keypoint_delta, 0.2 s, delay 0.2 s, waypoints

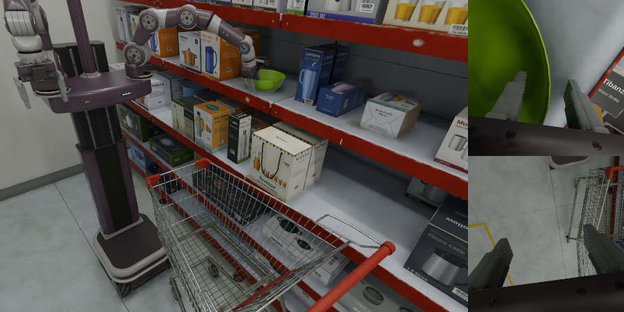R -589 349 853, 0 100 0, 74 0 67, 94. L 128 447 1396, 30 92 26, -49 38 -78, 51. Camera 1696, 2 53 85, 100 -4 0

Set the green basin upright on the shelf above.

R500500500500500500500500500 L495484492499499502498499502
